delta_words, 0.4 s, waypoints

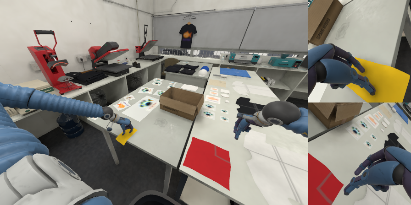R 443 447 373, -12 99 -4, 41 8 91, 17, tips 17 18 145, 15 67 142, 6 33 80, -9 31 70. L -219 631 543, -2 100 -1, -92 -2 -39, 21, tips 15 -15 144, 15 -68 143, 6 -33 80, -9 -31 71. Camera 649, 0 54 84, 100 1 0

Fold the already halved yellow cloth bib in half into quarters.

R near 1 tipaway 0 open 2t498497499i500500501m500501501r500500500 L left 9 up 21 near 15 tipaway 7 ccw 18 tipright 9 open 15t500510499i500491500m501499500r500500500
